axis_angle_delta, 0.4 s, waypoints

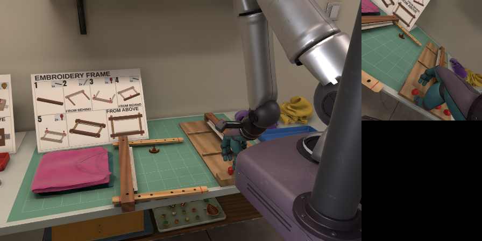R 380 12 78, 0 0 -100, 99 -11 0, 34, tips 15 22 124, 23 71 125, 6 71 125, -10 41 66, -21 39 60. Base. Camera -244 441 538, 85 -35 -40, -37 -93 2

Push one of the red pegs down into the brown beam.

position: -0.1 -0.3 -3.2; rotation: -0.30 0.85 -0.44 0.1; thumb: 0.0 0.0 0.0; index: 0.0 0.0 0.0; middle: 0.0 0.0 0.0; ring: 0.0 0.0 -0.1; little: 0.0 0.0 0.0
base: 0.0 0.0 0.0
